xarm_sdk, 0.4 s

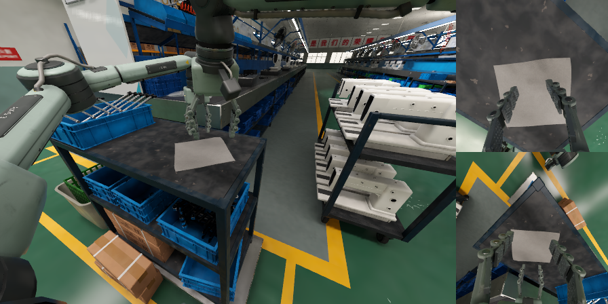R 461 226 1022, 21 18 -96, -58 81 2, 78. L 629 401 937, 2 6 -100, 76 -65 -3, 61. Camera 149 39 1176, 78 37 -51, 43 -90 0
right.set_servo_cartesian([461.3, 226.0, 1021.8, 178.7, 15.9, -144.7])
right.set_gripper_position(575)
left.set_servo_cartesian([628.6, 400.8, 937.4, -178.5, -3.5, 49.5])
left.set_gripper_position(449)

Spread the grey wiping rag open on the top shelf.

right.set_servo_cartesian([499.9, 282.5, 981.2, 180.1, 19.8, -136.8])
right.set_gripper_position(504)
left.set_servo_cartesian([626.1, 405.8, 892.7, -179.8, 0.1, 43.7])
left.set_gripper_position(460)
